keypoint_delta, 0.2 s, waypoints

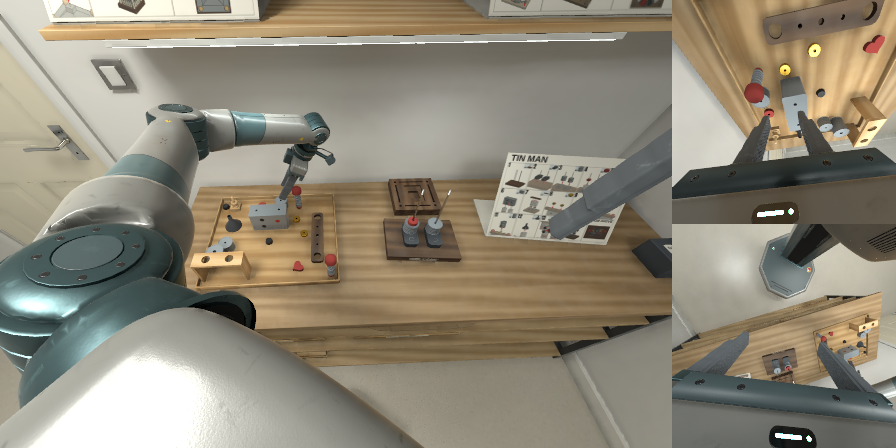R 296 223 145, -18 98 9, -92 -19 35, 128. L -181 638 667, -46 89 -1, 1 -1 -100, 52. Base. Head 36 51. Camera 1583, 0 78 63, 100 0 0

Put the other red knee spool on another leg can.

R500500500 L432502532505500491491499490 B500500500
